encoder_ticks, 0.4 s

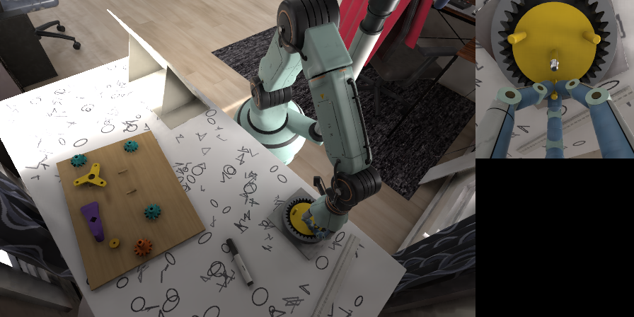R joints -52 14 109 -14 50 -46, 292 343 55, -1 0 -100, -27 96 0, 3, tips 0 -10 146, 8 4 146, -8 4 147. Torso joints 48. Base. Camera 686 252 753, -54 -26 -80, -54 84 9
1461,2207,3283,1890,2617,1528,3,0,-10,146,8,4,146,-8,4,147,48,0,0,2048

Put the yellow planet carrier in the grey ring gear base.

1462,2212,3286,1888,2610,1530,0,-1,4,139,-3,-2,140,7,-7,136,48,0,0,2048
